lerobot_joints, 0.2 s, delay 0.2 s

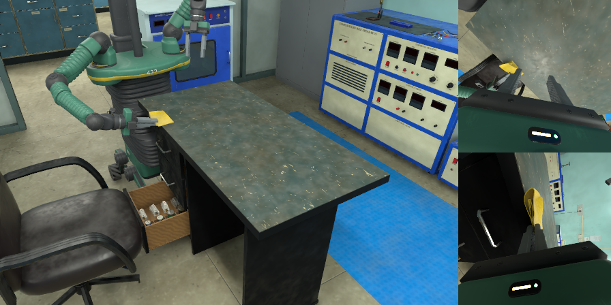R joints 65 108 78 82 -28 65 -9, 514 -124 611, 2 96 -27, 0 27 96, 5. L joints 81 39 109 115 -34 62 -9, 441 134 858, 23 -25 -94, 73 69 0, 60. Torso joints 527. Base. Camera 1894 -593 1370, -71 45 -55, 53 85 0
{"right_j1.pos": 65.0, "right_j2.pos": 108.0, "right_j3.pos": 77.9, "right_j4.pos": 81.7, "right_j5.pos": -27.7, "right_j6.pos": 65.3, "right_j7.pos": -9.0, "right_grip.pos": 4, "left_j1.pos": 80.7, "left_j2.pos": 39.3, "left_j3.pos": 108.7, "left_j4.pos": 114.5, "left_j5.pos": -34.2, "left_j6.pos": 62.5, "left_j7.pos": -8.7, "left_grip.pos": 54, "t1.pos": 527.4, "forward.pos": 0.0, "left.pos": 0.0, "turn_left.pos": 0.0}

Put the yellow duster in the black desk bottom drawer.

{"right_j1.pos": 65.1, "right_j2.pos": 102.2, "right_j3.pos": 77.6, "right_j4.pos": 86.9, "right_j5.pos": -28.8, "right_j6.pos": 61.6, "right_j7.pos": -4.1, "right_grip.pos": 0, "left_j1.pos": 80.9, "left_j2.pos": 39.3, "left_j3.pos": 108.8, "left_j4.pos": 114.6, "left_j5.pos": -34.2, "left_j6.pos": 62.5, "left_j7.pos": -8.7, "left_grip.pos": 54, "t1.pos": 527.3, "forward.pos": 0.0, "left.pos": -0.1, "turn_left.pos": 0.0}
